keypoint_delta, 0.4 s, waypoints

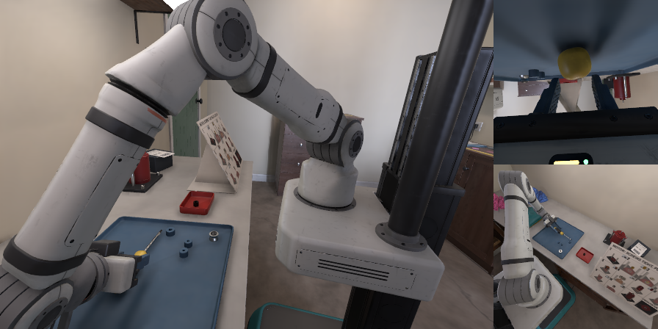R -216 341 383, 6 50 86, -100 0 7, 45. Base. Camera 1164, 2 31 95, 100 -6 0

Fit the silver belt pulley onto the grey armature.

R500465503499510495499510495 B500500500
